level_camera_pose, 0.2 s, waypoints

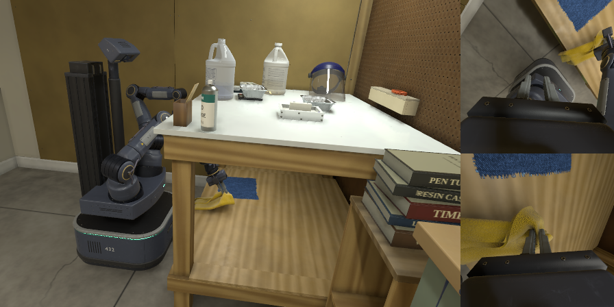R 15 783 1441, 52 85 -11, 85 -53 -7, 8. L -276 498 1645, 0 100 0, 62 0 -78, 26. Camera 1124, 2 35 94, 100 -6 0
R504696610552585489585447493008 L431625661500600500562500422026

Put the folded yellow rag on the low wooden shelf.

R515698609555582485583444497005
